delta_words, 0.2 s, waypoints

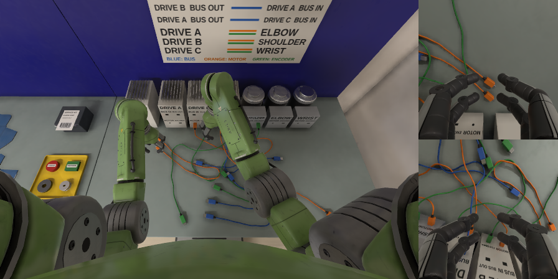R 25 635 372, 1 100 1, -93 1 -36, 29, tips 18 -22 146, 18 22 146, -18 22 146, -18 -23 147. L -237 701 338, 0 100 2, -100 0 0, 28, tips 19 22 147, 18 -22 147, -18 -22 147, -18 23 147. Base. Head 0 62. Camera 1646, 0 88 47, 100 0 0

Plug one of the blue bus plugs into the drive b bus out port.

R left 42 down 18 near 37 ccw 26 close 1t500500500i500499500m500501500r500499500 L away 2 tipaway 0 open 1t500500500i500501500m500499500r500500500 B500501500
